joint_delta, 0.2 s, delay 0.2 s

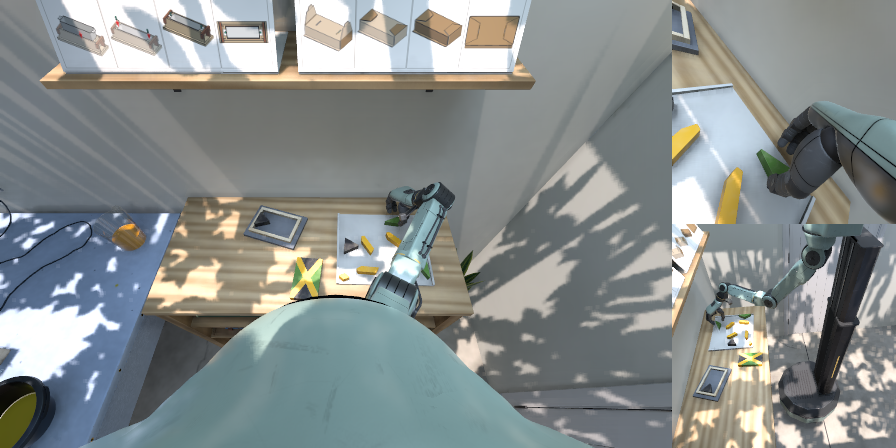R joints 30 31 64 30 -73 -56, 694 -228 73, 0 0 -100, 92 38 0, 47, tips 18 18 149, 27 86 152, 5 83 150, -13 50 69. Torso joints 772. Base. Head 0 56. Camera 101 -1 891, 56 0 -83, 0 -100 0

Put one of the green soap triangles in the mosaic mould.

R509513467505516480499t500500500i500500500m500500500r500500501 B500500500 E501500
